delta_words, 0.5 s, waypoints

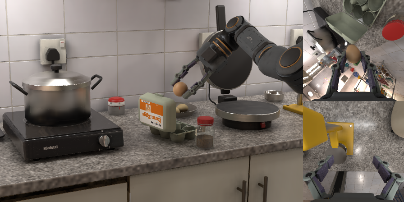R 672 292 1885, 0 100 0, 90 0 43, 106. L 90 284 1431, -70 71 -3, 64 61 -47, 40. Camera 467, 0 22 98, 100 0 0

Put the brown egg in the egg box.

R right 0 tipaway 0 L right 24 down 21 away 46 tipnear 28 cw 24 tipleft 5 close 5
